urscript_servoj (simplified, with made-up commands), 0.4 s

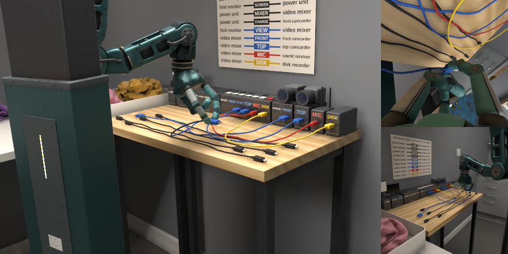R joints 32 -18 127 4 -111 64, 229 -177 73, -6 -58 -81, -6 -81 58, 28, tips 0 29 107, 15 9 152, -17 10 152. Torso joints 773. Base. Camera -724 -786 355, 79 55 -26, 56 -83 -5
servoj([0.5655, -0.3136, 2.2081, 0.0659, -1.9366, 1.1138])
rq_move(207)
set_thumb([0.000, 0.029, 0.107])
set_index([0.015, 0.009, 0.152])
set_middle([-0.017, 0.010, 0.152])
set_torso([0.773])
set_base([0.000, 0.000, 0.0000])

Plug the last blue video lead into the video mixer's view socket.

servoj([0.2199, -0.2874, 2.1765, 0.0668, -1.9378, 1.0139])
rq_move(232)
set_thumb([0.000, 0.030, 0.106])
set_index([0.004, 0.003, 0.146])
set_middle([-0.007, 0.004, 0.148])
set_base([0.000, 0.000, -0.0002])
